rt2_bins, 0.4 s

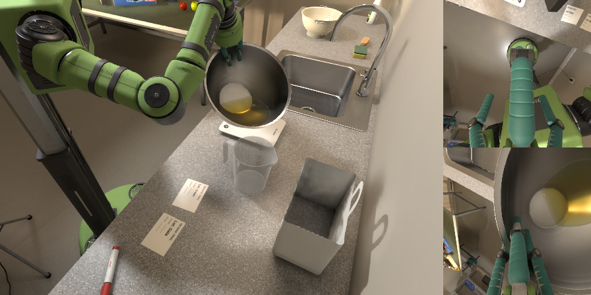R 541 -177 297, 30 33 -90, 16 -94 -29, 24. L 347 -57 450, 0 0 -100, 0 -100 0, 102. Camera 274 -881 673, 22 67 -71, 95 -31 0

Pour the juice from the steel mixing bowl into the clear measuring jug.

0 132 110 137 151 131 96 254 128 128 128 128 128 128 0
